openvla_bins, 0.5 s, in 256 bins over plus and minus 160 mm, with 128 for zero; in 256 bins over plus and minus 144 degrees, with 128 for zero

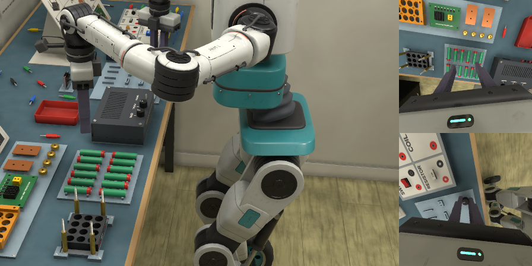R -132 -236 2162, -4 85 53, 89 27 -37, 20. L -275 -30 1589, -4 85 53, -20 -52 83, 60. Base. Camera 984, 4 -85 -53

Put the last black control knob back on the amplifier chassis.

124 138 47 128 128 128 0 128 128 128 128 128 128 120 128 128 128
